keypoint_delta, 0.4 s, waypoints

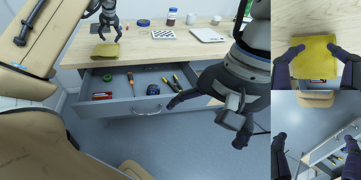R 146 239 121, 0 100 0, -79 0 62, 126, tips 0 -74 146, 0 74 147. L -143 280 645, -17 93 31, 98 18 0, 48, tips 0 33 146, 0 -32 146. Camera 497, 0 74 68, 100 0 0

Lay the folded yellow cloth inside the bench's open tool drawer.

R500500500500500500500500500 L476486454537491498544516498t500500500i500500500
